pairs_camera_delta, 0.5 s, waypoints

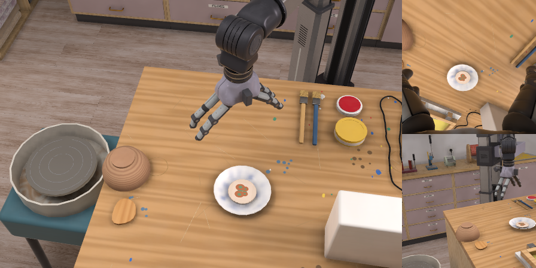R 82 -34 1090, 4 61 80, 91 -35 23, 126, tips 18 -100 127, 18 102 129, -18 102 129, -18 -102 129. Camera 1007, -4 -61 -79

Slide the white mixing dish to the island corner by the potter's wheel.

position x=+19 y=+74 z=-58 rotation rx=-0.4 ry=+2.9 rz=+3.6 thumb thumb_x=+0 thumb_y=-1 thumb_z=-1 index index_x=+0 index_y=+0 index_z=+0 middle middle_x=+0 middle_y=+0 middle_z=+0 ring ring_x=+0 ring_y=+0 ring_z=+0
